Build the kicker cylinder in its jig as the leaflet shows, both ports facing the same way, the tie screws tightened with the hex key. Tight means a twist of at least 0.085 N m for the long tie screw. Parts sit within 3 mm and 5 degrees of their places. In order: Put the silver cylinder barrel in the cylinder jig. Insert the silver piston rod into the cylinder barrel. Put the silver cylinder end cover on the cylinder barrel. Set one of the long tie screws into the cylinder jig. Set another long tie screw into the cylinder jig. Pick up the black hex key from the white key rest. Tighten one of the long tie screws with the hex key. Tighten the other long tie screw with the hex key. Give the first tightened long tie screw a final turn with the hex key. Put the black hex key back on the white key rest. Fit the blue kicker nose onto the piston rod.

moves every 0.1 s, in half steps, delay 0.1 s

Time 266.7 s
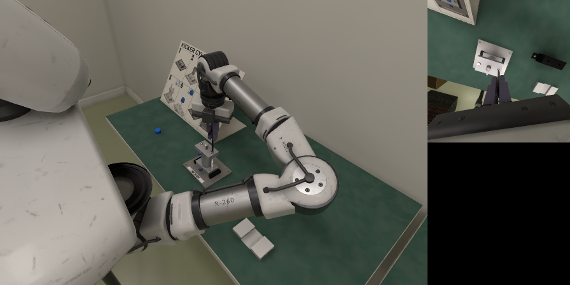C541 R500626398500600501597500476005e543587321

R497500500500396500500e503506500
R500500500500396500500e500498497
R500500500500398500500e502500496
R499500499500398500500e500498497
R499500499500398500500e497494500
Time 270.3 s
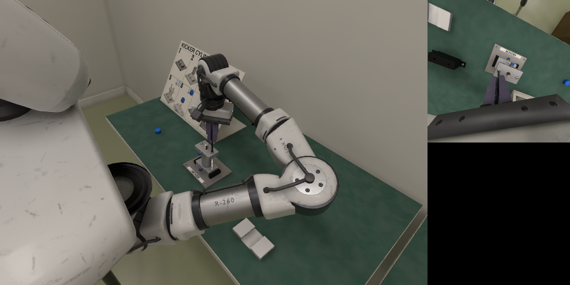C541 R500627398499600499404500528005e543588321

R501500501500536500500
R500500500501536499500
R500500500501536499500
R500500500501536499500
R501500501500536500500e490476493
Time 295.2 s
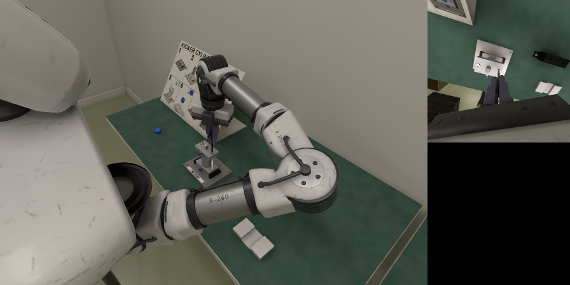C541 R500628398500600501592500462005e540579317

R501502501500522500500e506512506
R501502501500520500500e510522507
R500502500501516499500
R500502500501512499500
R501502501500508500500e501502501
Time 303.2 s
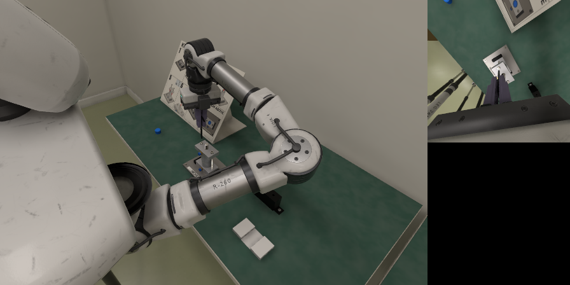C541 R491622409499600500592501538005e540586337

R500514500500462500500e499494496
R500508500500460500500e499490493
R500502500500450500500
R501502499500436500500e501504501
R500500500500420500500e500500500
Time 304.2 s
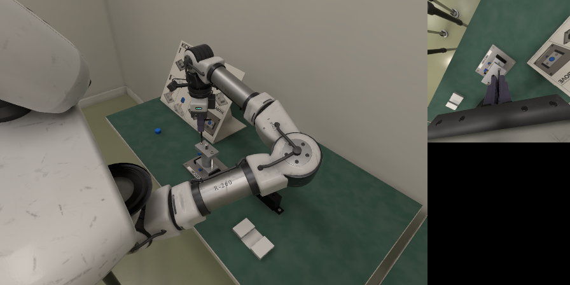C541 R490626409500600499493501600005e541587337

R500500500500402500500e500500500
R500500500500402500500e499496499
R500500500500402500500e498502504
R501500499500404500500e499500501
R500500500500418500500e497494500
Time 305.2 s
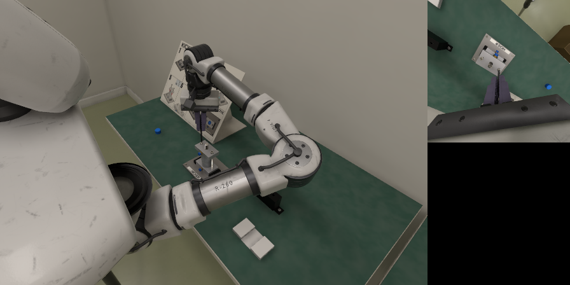C541 R490626409500600500400500503005e541589338

hold
hold
R500502500
R500504500
R500506500
R501508499
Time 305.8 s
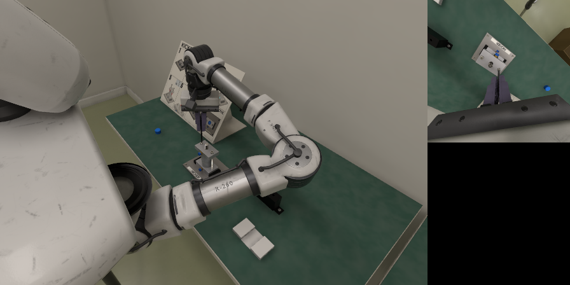C541 R490626409500600500400500501005e542590338

R501508499500498500500
R500500500500500500500
hold
hold
hold
hold
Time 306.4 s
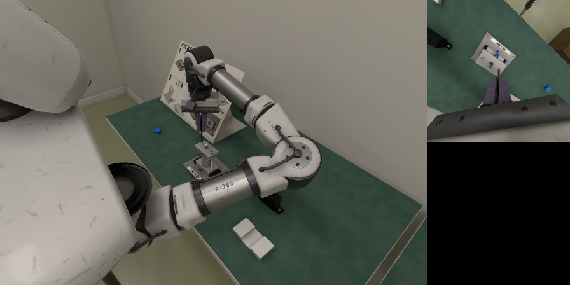C541 R491627409500600500400500501005e542590338

hold
R500498500
R499496499500498500500
hold
R500498497
R500500497
hold
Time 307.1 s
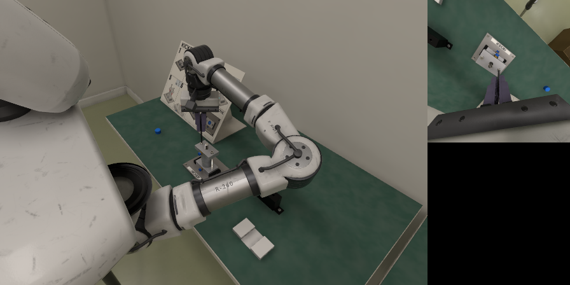C541 R490626409500600500400500500005e542590338

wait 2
R500502500
hold
R499504501
hold
R500504500
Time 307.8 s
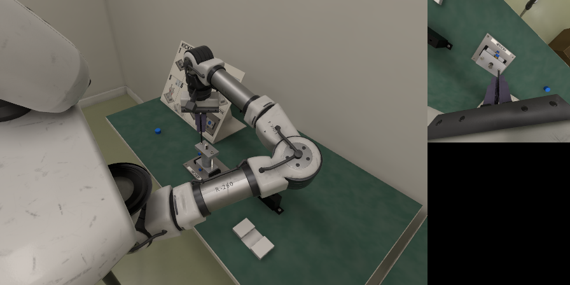C541 R490627409500600500400500500005e542590338

hold
R500504500
hold
hold
R499502499
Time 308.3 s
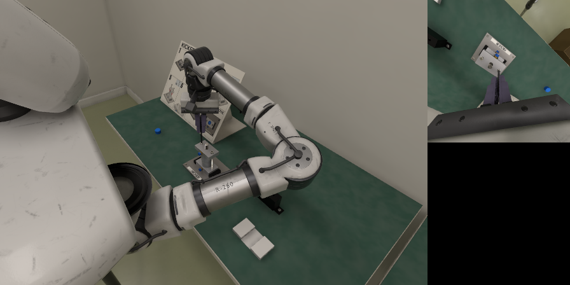C541 R490627409500600500400500500005e542591338

hold
hold
R500502500499510501500
R500502500499520501500
R499502499500524500500
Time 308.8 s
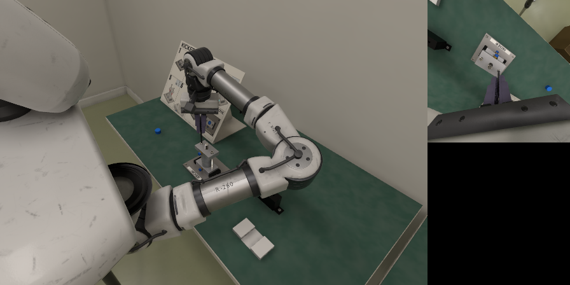C541 R490628409500600500400500505005e542590338

R499502499499524499500
R499502499499522499500
R500502500499522501500
R500502500499524501500
R500502500499524501500
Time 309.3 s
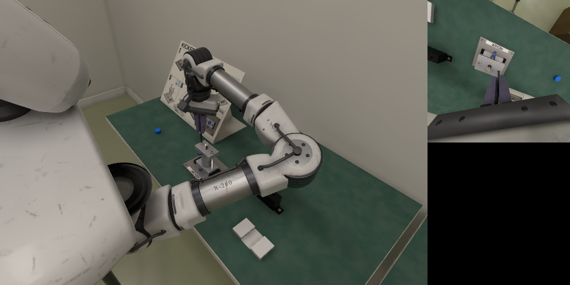C541 R490628409500600500404501527005e541588337

R499502499500522500500
R500502497500522500500
R501502499499524501500
R500502500499524501500
R499502499500524500500
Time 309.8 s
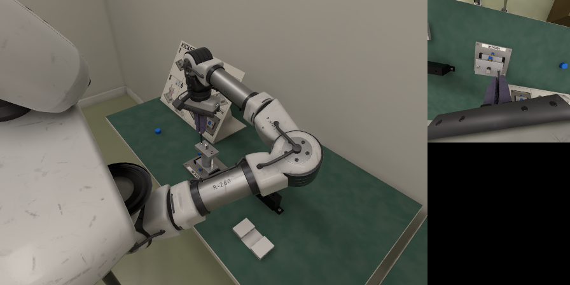C541 R490628409500600500412500547005e541585336

R499502499500522500500
R499502499499522501500
R499502499497524500500
R500500500497524500500
R500500500499522501500
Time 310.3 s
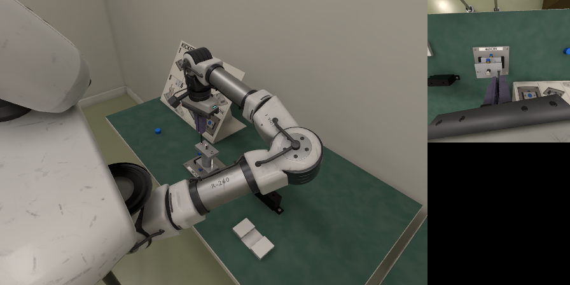C541 R490628409501600500424501565005e540582335

R500500500499522501500
R499500499500524500500
R499500499500524500500
R500500497500522500500
R500500497499522501500e501504501
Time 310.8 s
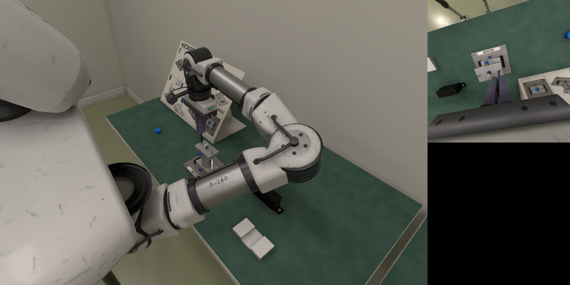C541 R490628409500600500440500580005e539580334

R499500499499524501500e505516509
R499500499499524501500
R499500499499524501500
R499500499499522501500
R499500499499522501500
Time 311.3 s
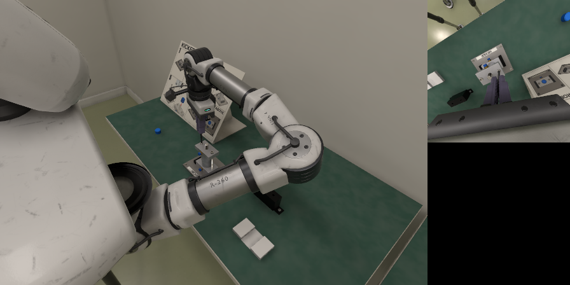C541 R490628409500600500459500591005e539580334

R499500499499516501500
R499500499499510501500
R500500497499508501500
R500500497500508500500
R499500499499508499500
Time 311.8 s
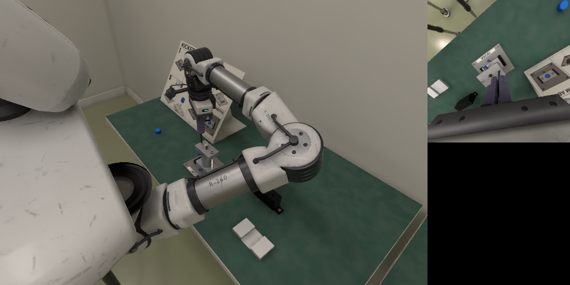C541 R490628409500600500471500596005e538578333

R499500499497508500500
R499500499499514501500e505518509
R500500500499520501500e511528509
R500500500499522501500
R500500500499524501500
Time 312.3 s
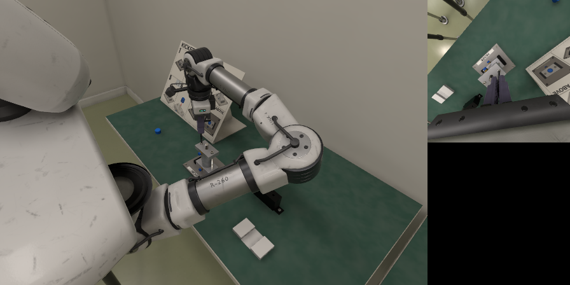C541 R490628409500600500484500599005e539581334

R499500499500524500500
R500500497500522500500
R500500497500516500500
R500500497499512501500
R499500499497508500500
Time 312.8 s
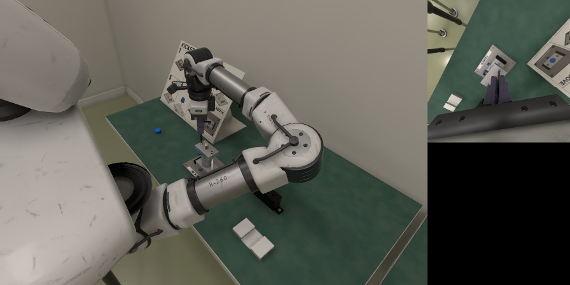C541 R490628409500600500502500600005e538579333

R499500499497508500500e501506507
R501500499499508501500
R501500499499508501500e506514506
R500500497500508500500e504514507
R499500499499508499500e504512507
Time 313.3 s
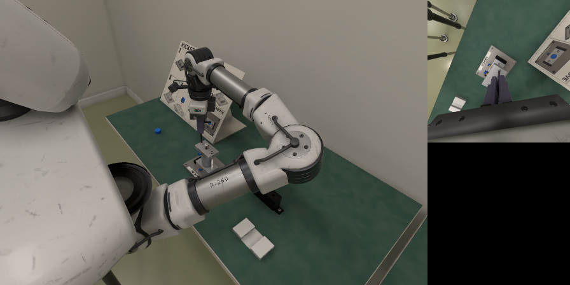C541 R490628409499600500510500600005e539580334

R499500499499508499500e503510506
R501500499499508501500
R501500499499508501500
R501500499499508501500
R499500499499508499500
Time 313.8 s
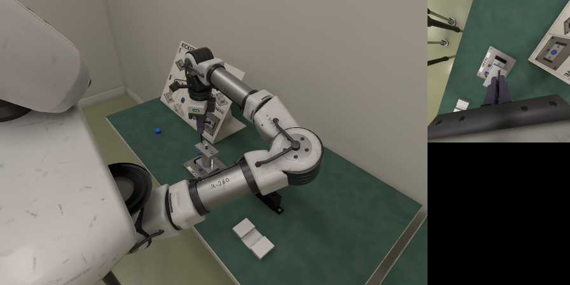C541 R490628409499600500517500599005e540582334

R499500499499508499500
R500500497500506500500
R501500499499508501500
R500500500497508500500
R499500499499508499500
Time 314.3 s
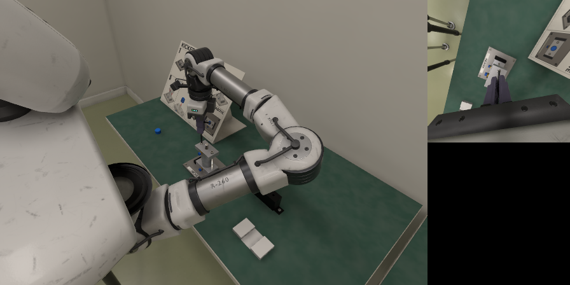C541 R490628409499600500524500597005e539581334

R500500497500508500500
R500500497500508500500
R500500497499508501500
R500500500500498500500
hold
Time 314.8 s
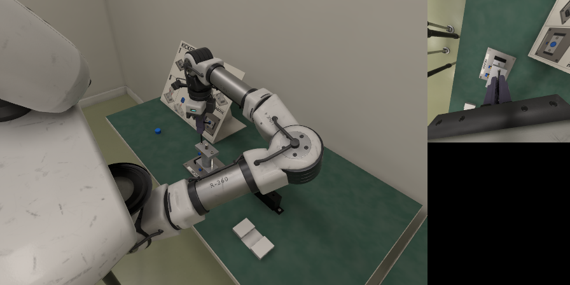C541 R490628409499600500530500595005e539580334

hold
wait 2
R500500500500502500500
R500500500500504500500
R500500500500504500500
R499500499500504500500
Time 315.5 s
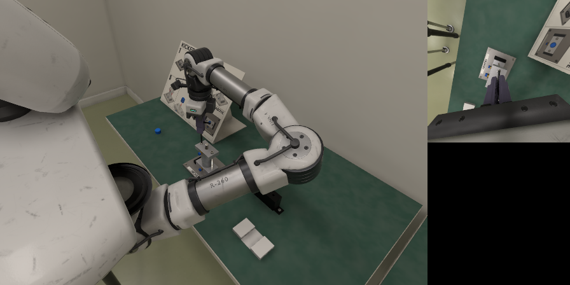C541 R490628409500600501529500596005e539580334

R499500499500506500500
R500500500499506501500
R500500500499504501500
hold
R500500500500502500500
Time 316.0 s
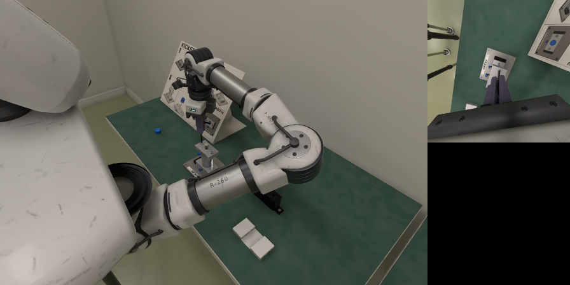C541 R490628409499600500533500595005e539580334

hold
R500500500500502500500
R500500500500504500500
hold
hold
R500500500500502500500
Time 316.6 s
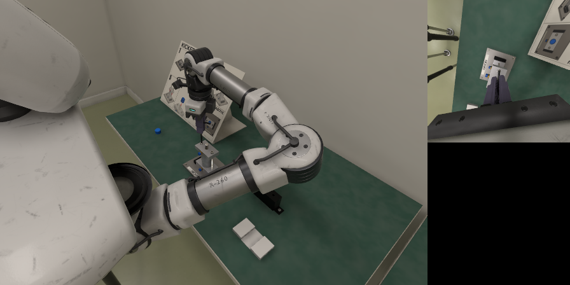C541 R490628409499600500534500594005e539580334

hold
R500500500500502500500
R500500500500504500500
hold
R501500499500504500500
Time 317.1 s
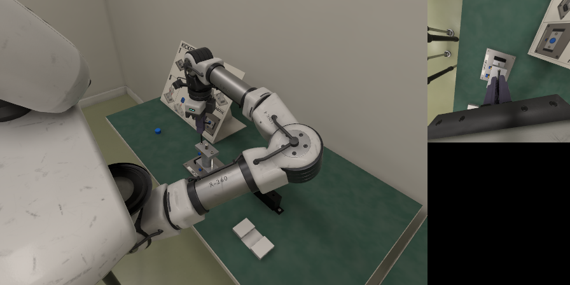C541 R490628409499600500536500593005e539579334

R501500499500506500500
R501500499500506500500
R501500499500506500500
hold
R500500500499504499500
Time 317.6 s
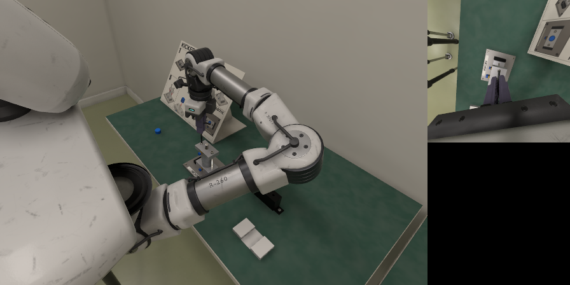C541 R490628409499600501540500592005e539579333

hold
hold
R501500499500504500500
hold
hold
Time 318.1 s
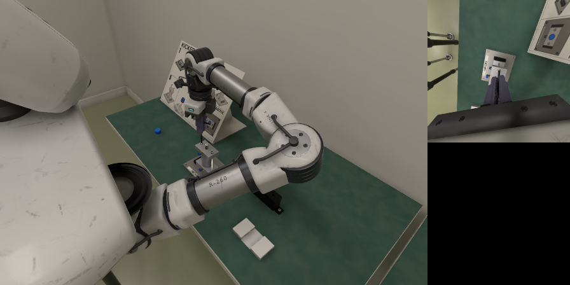C541 R490628409499600500542500591005e538579333

R499500499500504497500e501506504
Re504512507
R500500500500504500500
hold
Re503508503
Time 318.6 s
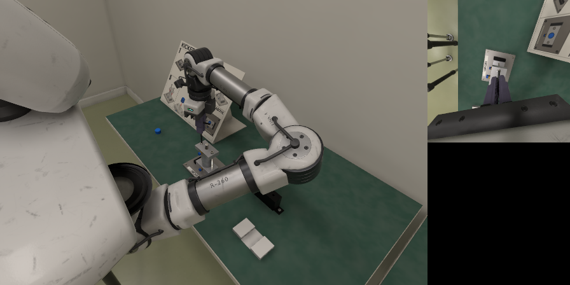C541 R490628409499600501544500590005e539581334

R500500500500502500500
R500500500500504500500e503508503
Re503508503
R500500500500504500500
R500500500500504500500
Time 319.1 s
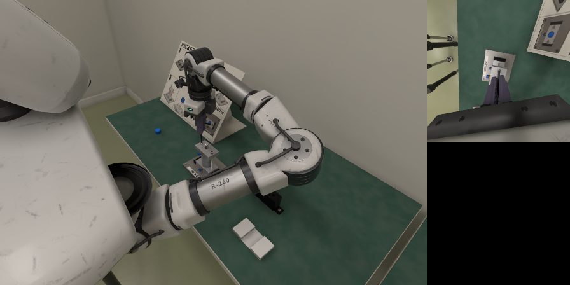C541 R490628409499600500545500589005e540583334

R500500500500504500500
R500500500500504500500
hold
R499500499
R499500499500504500500
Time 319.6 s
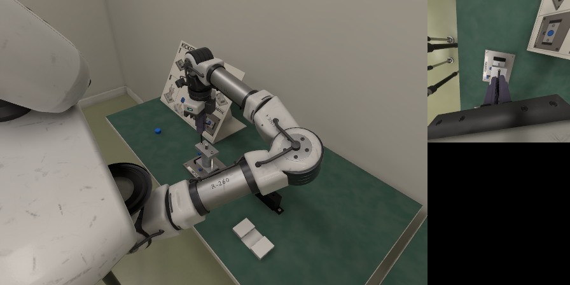C541 R490628409499600500548500588005e540582334

hold
R499500499500504500500
R500500500500500500500
R500500500500500500500
hold
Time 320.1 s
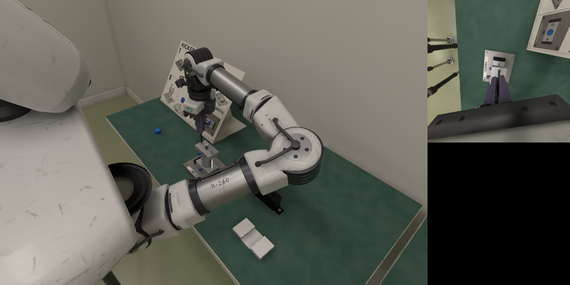C541 R490628409500600501549500587005e540582334

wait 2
R500500500500496500500
R500498500500492500500
R500494500500492500500
R500490500500494500500
R500482500500496500500
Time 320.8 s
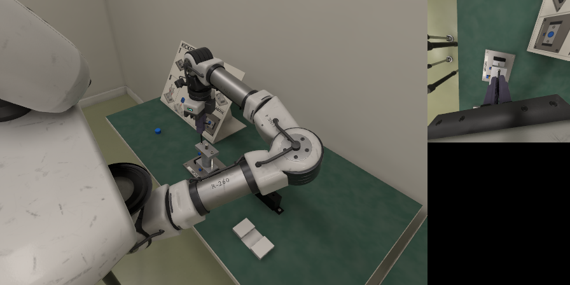C541 R490627409500600500545500589005e540582335

R500476500500494500500
R500476500500482500500
R500476500500470500500
R503482497500464500500
R506488494500462500500
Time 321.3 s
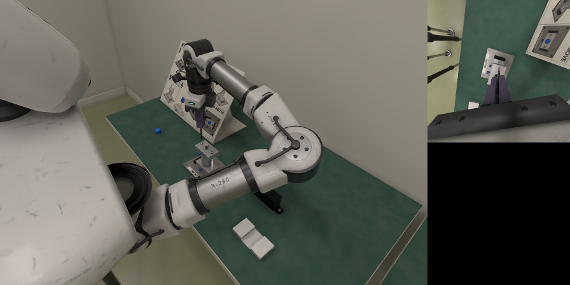C541 R490622409499600501532500595005e539582335

R509494489500462500500
R512498486500462500500
R513500485499462499500e507512485
R515500480499462499500e502492473
R516500476500462500500e503496469
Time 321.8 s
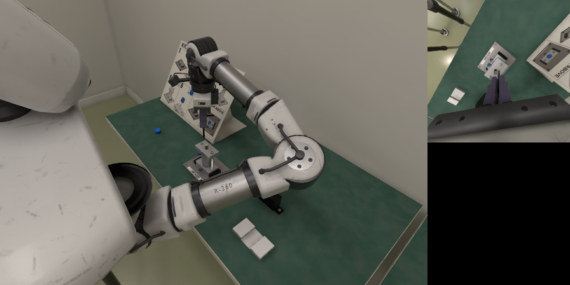C541 R493620406499600500496500600005e541586334

R516498476500462500500e506506472
R517500478500464500500e502498470
R517500481499464501500e501494469
R516500482499462501500e503506480
R513500485500462500500e502502482
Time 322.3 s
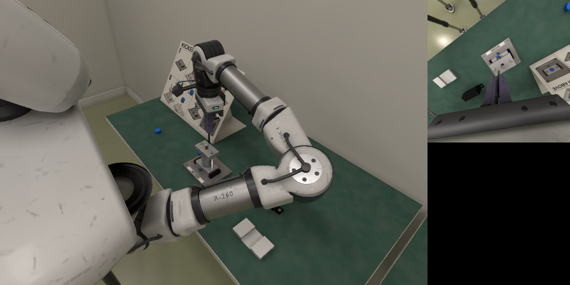C541 R497620400499600500461500592005e542585325

R510504490500462500500e498490480
R504508493500464500500e500500489
R502514496500468500500e504514499
R501518499500472500500e500504500
R499518501500482500500e497492494
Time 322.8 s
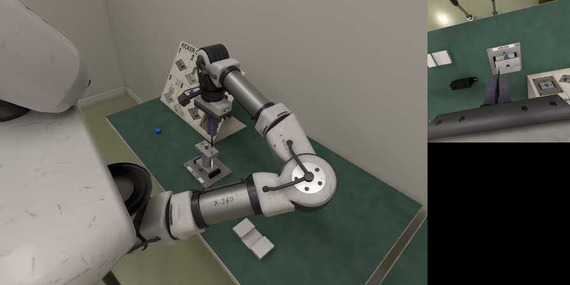C541 R499622398499600500432499574005e543587322

R499514501501492499500e496488493
R499510501e497492494
R500506500
R500504500
hold
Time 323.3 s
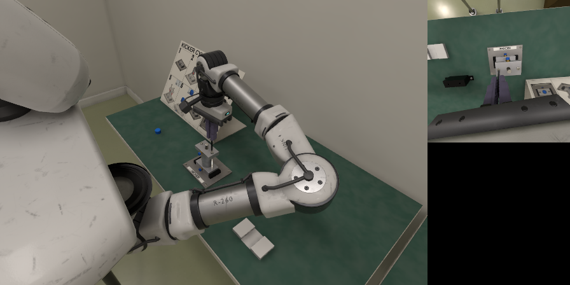C541 R499625398500600500426500567005e542585320

R500502500
hold
hold
hold
R501500499500496500500
R501502499500488500500
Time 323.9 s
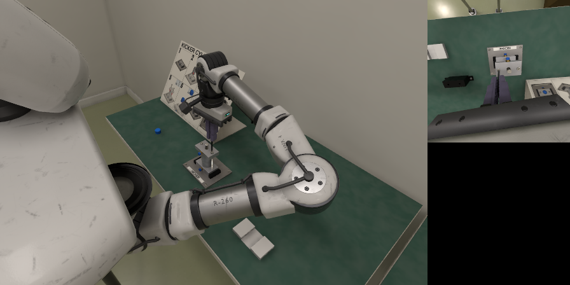C541 R499626398500600500426500568005e542585320

R501504499500488500500
hold
R500504500
R500504500
R500504500
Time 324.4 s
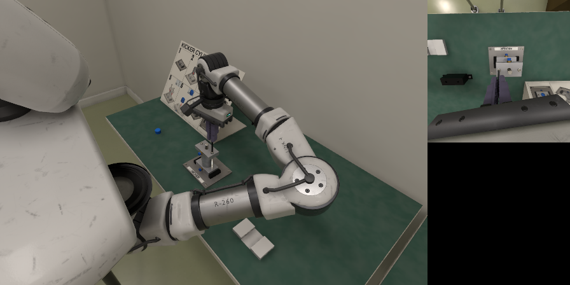C541 R499626398500600500422500563005e543587320

R501504499
R500506500
hold
R500504500
hold
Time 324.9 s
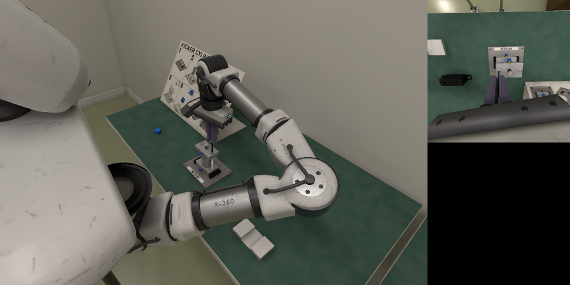C541 R499628398500600500422499563005e543588320

hold
R503502500499502501500
R501502501499504501500
R500502500499504499500
R499502499500504497500
R500500500500504500500
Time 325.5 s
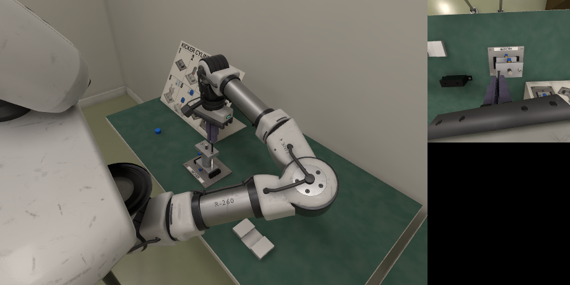C541 R499628398499600500423500564005e543587321

R501500501499504501500
R500500500500506500500
hold
R500500500500504500500
R501500499500506500500
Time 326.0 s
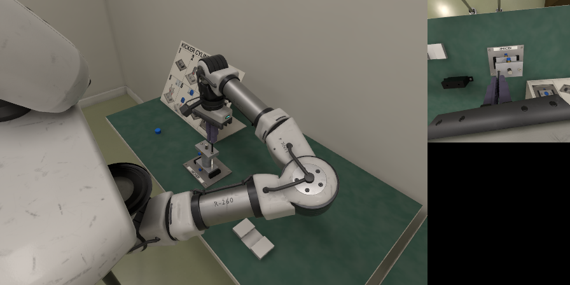C541 R499628398500600500426500567005e543587320

R501500499500506500500
R501500499500504500500
R501500499500504500500
R500500500499506499500
hold
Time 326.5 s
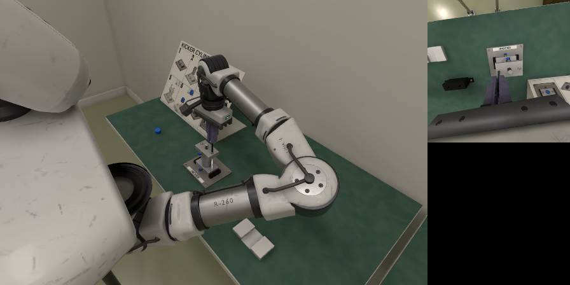C541 R499628398499600500429499570005e543586320

hold
R500500500500500500500
hold
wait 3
R500500500500494500500
R500498500500490500500
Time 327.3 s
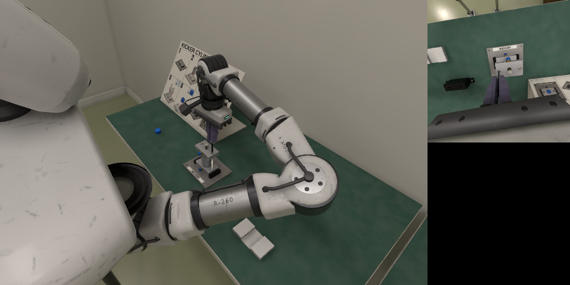C541 R499628398500600500429500571005e542586320

R500494500500490500500
R500488500
R500480500500498500500
R500476497
R504470496
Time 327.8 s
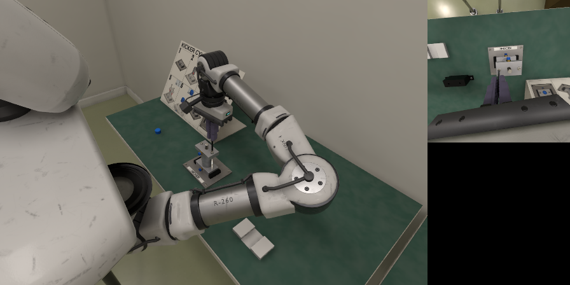C541 R499625398499600499425500567005e542586321

R514470492
R533484479500502500500
R552498467500506500500
R562508460500506500500e500512434
R564510460500506500500e489492425
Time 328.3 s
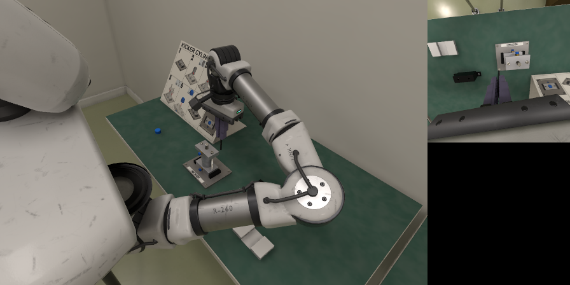C541 R508620392499600500427500568005e542586314

R564510460500506500500e487494432
R566510462500506500500e491510442
R564512460500506500500e490510443
R563512459499508499500e480490442
R563510456499508499500e479492443
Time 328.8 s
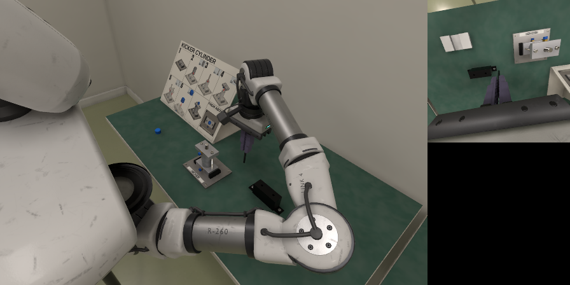C541 R526623381499600500431499572005e540587296

R565508455500506500500e485510450
R566510456500506500500e490518457
R564514460500506500500e489516463
R550524469499506499500e482494464
R537534475e482488470
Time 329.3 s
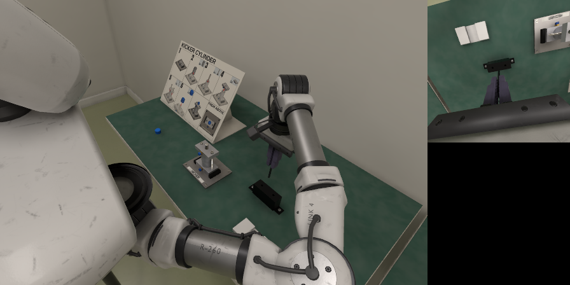C541 R543627370498600500436499577005e536589283

R519542485
R507546493
R503540500
R501530499
R500520500
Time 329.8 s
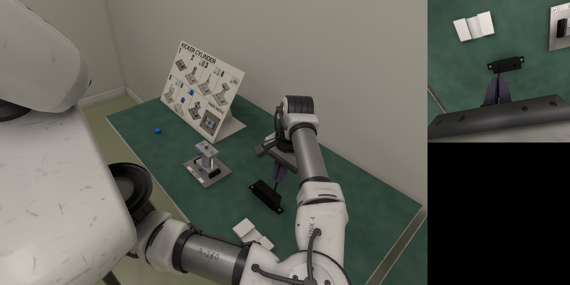C541 R547638367499600499436500577005e534591279

R500512500
R501506501
hold
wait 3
R500502500
R499504501
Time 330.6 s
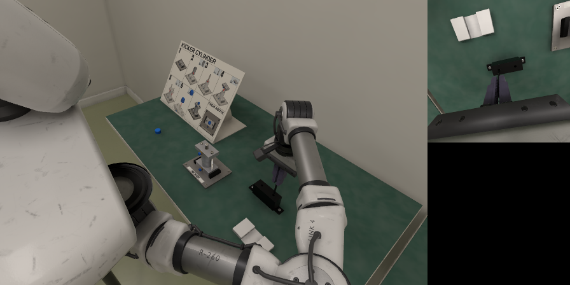C541 R547640367499600499436500577005e534592279

R499506501
R500506500
R500506500
R500506500
R500504500
